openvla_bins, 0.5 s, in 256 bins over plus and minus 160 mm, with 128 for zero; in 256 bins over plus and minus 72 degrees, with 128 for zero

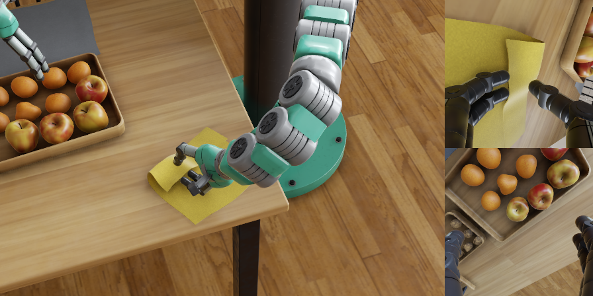R -422 -166 1450, 2 62 78, 96 21 -19, 126, tips 0 -75 146, 12 74 147, -12 74 147. L -78 45 1528, -58 9 81, -52 -81 -28, 22, tips 0 20 145, 12 -19 146, -12 -19 147. Camera 1259, -2 -62 -78

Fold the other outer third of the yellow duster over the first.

128 128 128 128 128 128 255 128 128 128 128 128 128 128 128 128 136 113 111 81 178 143 47 128 128 128 128 128 128 128 128 128
